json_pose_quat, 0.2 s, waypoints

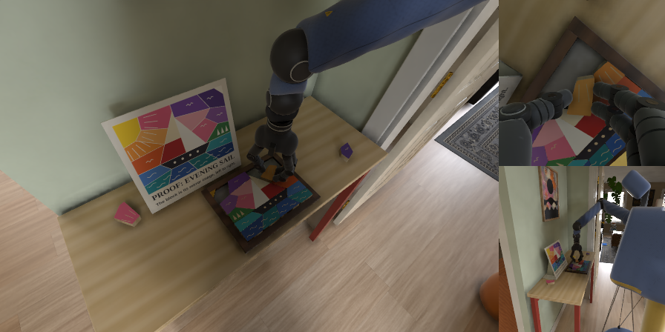R 636 -125 47, -1 -1 -100, -57 -82 2, 26, tips 0 -25 177, 15 24 178, -15 24 178. Base. Camera 249 84 629, 57 -21 -80, -26 -96 7
{"arm": {"position": [0.636, -0.125, 0.047], "rotation": [0.008, 0.955, -0.296, -0.003], "gripper": 0.026, "thumb": [0.000, -0.025, 0.177], "index": [0.015, 0.024, 0.178], "middle": [-0.015, 0.024, 0.178]}, "base": [0.000, 0.000, 0.000]}

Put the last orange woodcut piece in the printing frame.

{"arm": {"gripper": 0.029, "thumb": [0.000, -0.026, 0.177], "index": [0.015, 0.026, 0.178], "middle": [-0.015, 0.026, 0.178]}}
